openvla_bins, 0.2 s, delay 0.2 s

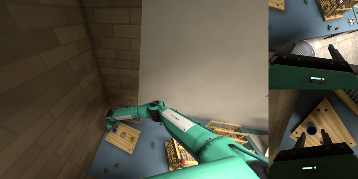R -181 364 830, 0 76 65, 85 -34 40, 54. L -26 571 446, 60 26 75, 75 13 -65, 110. Base. Head -10 40. Camera 892, 0 -76 -65

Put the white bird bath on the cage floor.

172 122 126 126 166 156 125 128 128 128 128 128 128 255 128 128 128 128 128
